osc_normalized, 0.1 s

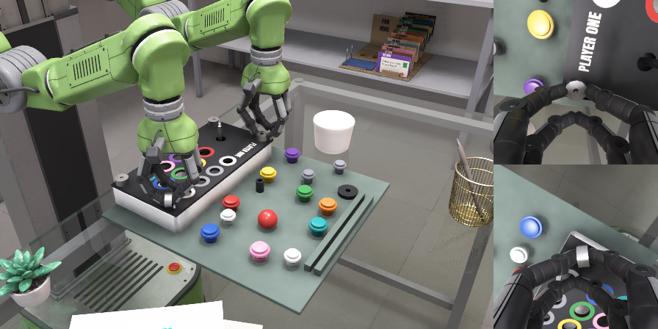R 447 -130 72, 1 0 -100, -87 -49 -1, 4, tips 18 -2 144, 18 19 145, -18 3 145, -18 -6 145. L 462 141 70, -1 1 -100, -99 -11 1, 17, tips 18 16 145, 18 -16 146, -18 -5 145, -18 4 145. Base. Camera 912 -600 551, -47 69 -55, 84 55 -2

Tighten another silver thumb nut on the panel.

[0.018, 0.004, 0.000, 0.002, 0.000, -0.200, 1.00, 0.000, 0.000, 0.000, 0.000, 0.000, 0.000, 0.000, 0.000, 0.000, 0.000, 0.000, 0.000, 0.013, -0.004, 0.000, 0.002, 0.000, -0.190, 0.97, 0.000, 0.000, 0.000, 0.000, 0.000, 0.000, 0.000, 0.000, 0.000, 0.000, 0.000, 0.000, 0.000, 0.000, 0.000]
